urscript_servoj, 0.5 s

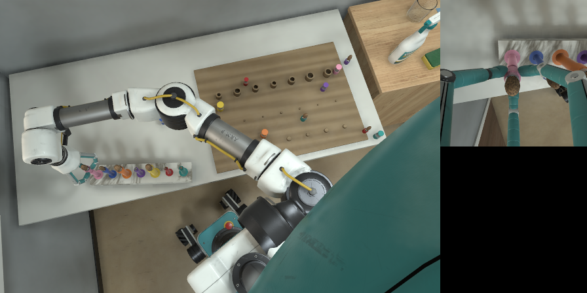R joints 86 -10 -89 54 -95 90 40, 528 224 137, -1 -1 -100, -92 -40 1, 15, tips 0 -15 198, 12 6 198, -11 6 198. Torso joints 382. Base. Camera 91 1 1212, 20 -16 -97, -62 -79 0
servoj([1.5083, -0.1688, -1.5453, 0.9446, -1.6663, 1.5672, 0.6985])
rq_move(234)
set_thumb([0.000, -0.015, 0.198])
set_index([0.012, 0.006, 0.198])
set_middle([-0.011, 0.006, 0.198])
set_torso([0.382])
set_base([0.000, 0.000, 0.0000])

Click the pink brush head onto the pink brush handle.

servoj([1.5023, -0.1684, -1.5491, 0.9455, -1.6696, 1.5615, 0.6995])
rq_move(220)
set_thumb([-0.001, 0.011, 0.188])
set_index([-0.018, -0.015, 0.182])
set_middle([0.016, -0.013, 0.183])
set_base([0.000, 0.000, 0.0002])
